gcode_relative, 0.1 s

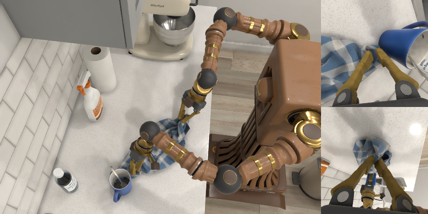R 470 151 87, 32 35 -88, -73 68 0, 3. L 632 378 42, 25 38 -89, 48 75 45, 10. Camera 487 723 1118, 7 -51 -86, -99 -14 0

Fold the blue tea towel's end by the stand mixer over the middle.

T1 G91 G1 X0.0 Y0.0 Z0.0 A0.0 B0.0 C0.0 S5.9
T2 G91 G1 X0.7 Y1.7 Z-4.0 A0.0 B0.0 C0.0 S12.0
